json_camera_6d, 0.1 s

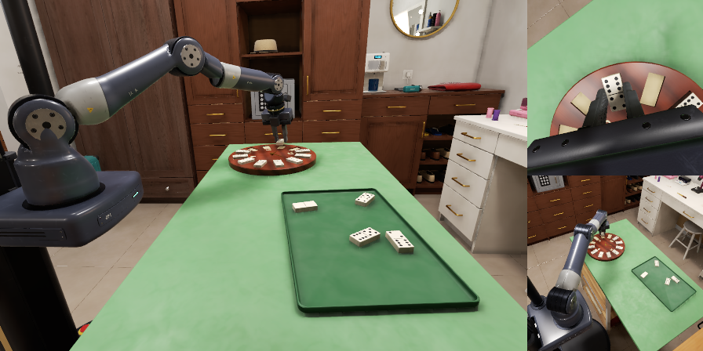R 70 -146 1121, 19 80 56, 93 4 -36, 26. Base. Camera 316, -4 -93 -35
{"arm": {"position": [0.070, -0.146, 1.121], "rotation": [0.312, -0.594, 0.741, 0.931, 0.037, -0.363], "gripper": 0.026}, "base": [0.000, 0.000, 0.000]}

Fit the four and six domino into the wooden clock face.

{"arm": {"position": [0.070, -0.146, 1.119], "rotation": [0.311, -0.595, 0.741, 0.931, 0.036, -0.362], "gripper": 0.016}, "base": [0.000, 0.000, 0.000]}
